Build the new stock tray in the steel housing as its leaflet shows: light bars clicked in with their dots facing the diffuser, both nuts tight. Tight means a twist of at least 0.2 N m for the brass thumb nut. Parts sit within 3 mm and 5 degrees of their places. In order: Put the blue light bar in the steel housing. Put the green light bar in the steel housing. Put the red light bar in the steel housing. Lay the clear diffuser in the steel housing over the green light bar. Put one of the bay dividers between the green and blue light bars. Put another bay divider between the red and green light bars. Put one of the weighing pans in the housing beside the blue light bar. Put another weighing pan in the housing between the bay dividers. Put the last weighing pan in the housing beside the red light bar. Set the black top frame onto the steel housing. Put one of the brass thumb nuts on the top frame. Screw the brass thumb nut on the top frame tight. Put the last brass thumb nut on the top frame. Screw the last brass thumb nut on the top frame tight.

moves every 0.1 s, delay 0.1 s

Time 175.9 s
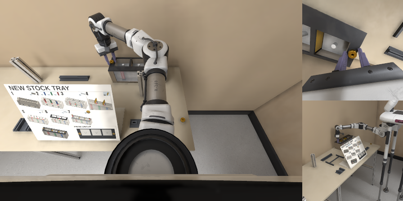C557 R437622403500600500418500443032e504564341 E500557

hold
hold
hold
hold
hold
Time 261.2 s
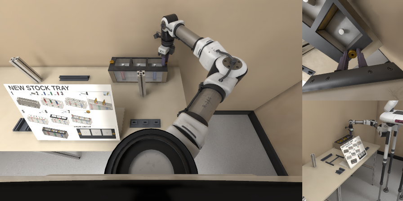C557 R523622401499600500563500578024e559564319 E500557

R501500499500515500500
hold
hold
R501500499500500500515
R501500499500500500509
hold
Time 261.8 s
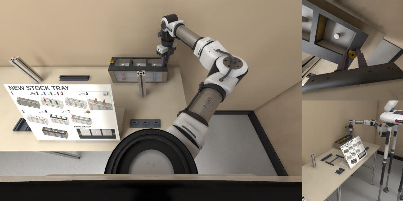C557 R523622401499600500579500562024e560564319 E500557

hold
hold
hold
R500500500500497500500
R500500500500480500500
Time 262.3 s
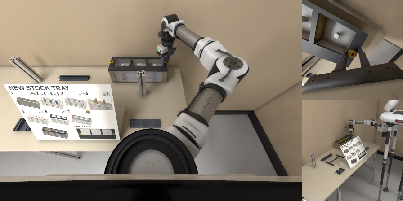C557 R523622401499600500578500562033e560564318 E500557

R500500500500461500500
R500500500500449500500
R500500500500446500500
R500500500500446500500
R500500500500446500500
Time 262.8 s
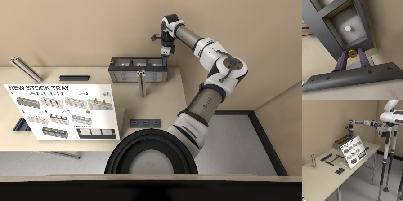C557 R523622401499600500525500597033e560564318 E500557

R500500501500446500500
R500500501500446500500
R500500500500446500500
R500500500500446500500
R500500500500446500500
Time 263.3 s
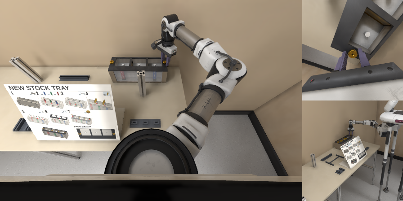C557 R523622402500600499429500570033e560565319 E500557

R500500500500446500500
R500500500500445500500
R500500500500448500500
R500500500500465500500
R500500500500485500500
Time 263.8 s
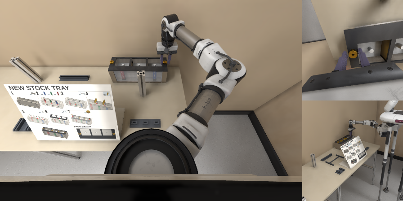C557 R522622402500600499401500485033e560566319 E500557

hold
R500500500500500500467
hold
hold
hold
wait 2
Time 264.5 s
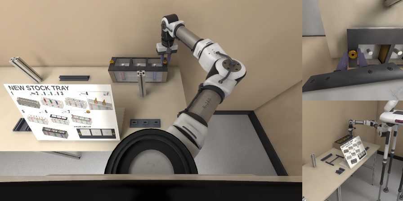C557 R522622402500600500402500479027e560566319 E500557

R501500500500503500500
R501500500500519500500
R501500500500539500500e501502499
R501500500500552500500
R501500500500555500500
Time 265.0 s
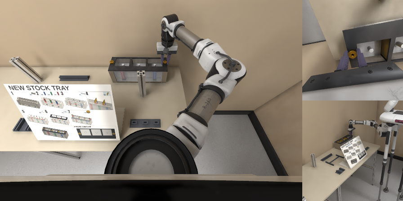C557 R522622402500600499400500505025e560566319 E500557

R501500500500555500500
R501500500500555500500
R501500500500555500500
R501500500500555500500
R501500500500555500500
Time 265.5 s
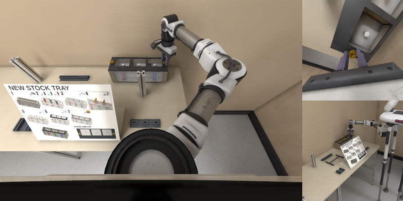C557 R523622402500600500446500584025e560566319 E500557

R501500500500555500500
R501500500500555500500
R501500500500555500500
R501500500500555500500
R501501500500552500500
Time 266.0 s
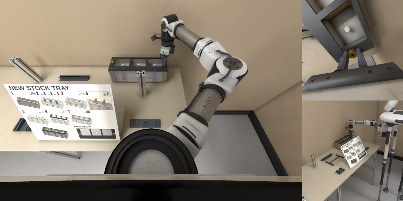C557 R523622401499600500538500592025e560564319 E500557

R501501500500536500500
hold
hold
hold
R501500499500501500514
R501500500500501500508
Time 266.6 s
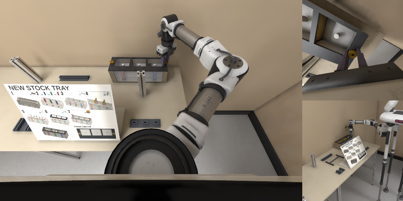C557 R523623401500600500578500563024e559563319 E500557

hold
hold
R499500499500490500500e500505501
R499501500500470500500
R500501500500453500500
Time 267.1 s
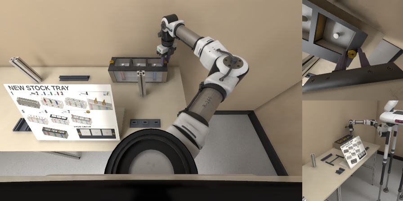C557 R523622401500600500576500565032e560564319 E500557

R500499500500447500500
R500499500500446500500
R500500500500446500500
R500501500500446500500
R500500500500446500500
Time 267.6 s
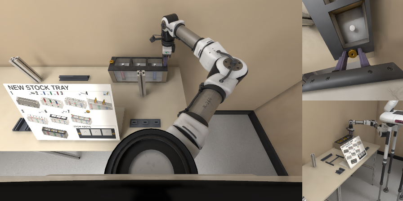C557 R523622401499600500497500600033e560565318 E500557

R500500500500446500500
R500500500500446500500
R500500500500446500500
R500500500500446500500
R500500500500446500500
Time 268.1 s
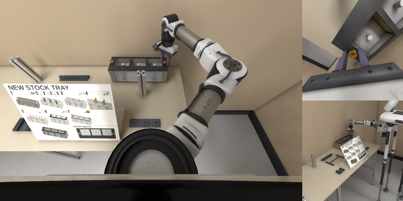C557 R523622402500600500417500556033e560566318 E500557

R500500500500446499500
R500500500500455499500
R500500500500475500500
R500500500
hold
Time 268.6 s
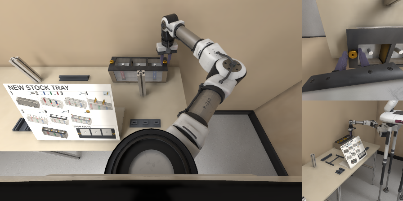C557 R522622402500600500402500480032e560566319 E500557

R500500500500500500467
hold
hold
hold
hold
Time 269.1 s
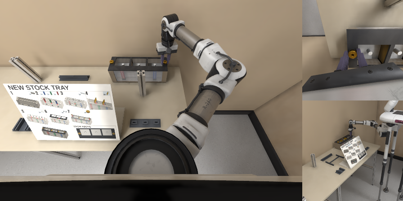C557 R522622402500600500402500479025e560566319 E500557

hold
R501500500500510500500
R501500500500530500500
R501500500500547500500
R501500500500554500500
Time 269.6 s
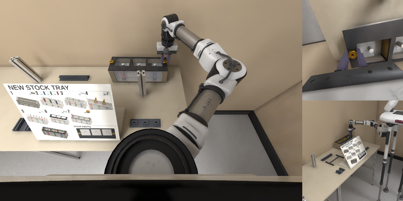C557 R522622402500600500400500497024e560566319 E500557

R501500500500555500500
R501500500500555500500
R501500500499555500500e499501501
R501500500499555500500
R501500500500555500500
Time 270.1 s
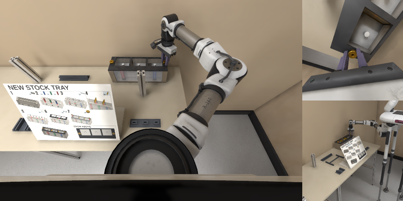C557 R522622402500600500439500579024e560565319 E500557

R501500500500554500500
R501500500500554500500
R501500500500555500500
R501500499500555500500
R501500499500555500500
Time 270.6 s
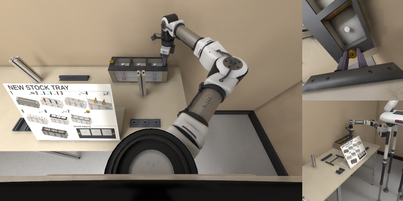C557 R523622401499600500538500592024e560564319 E500557

R501500499500545500500
R501500499499525500500
R500500500500497500500
hold
hold
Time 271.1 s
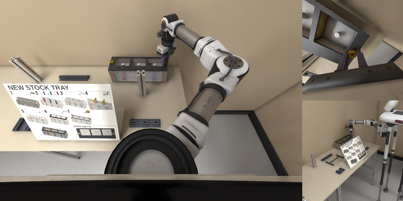C557 R523622401499600500572501569024e560563318 E500557

hold
hold
R500500501500500500515
R500500501500500500509
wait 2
R500500500501498500500
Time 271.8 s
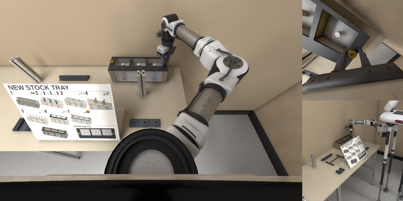C557 R523622401499600500572501570034e559563319 E500557

R500500499501482500500
R500500499500461500500
R499500500499447500500
R499500500500444500500
R500500500500443500500
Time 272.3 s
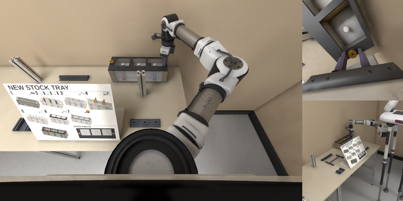C557 R523622401499600500534500594033e560564318 E500557

R500500500500445500500
R500500500500461500500
hold
R500500500500496500500
R500500500500500500467
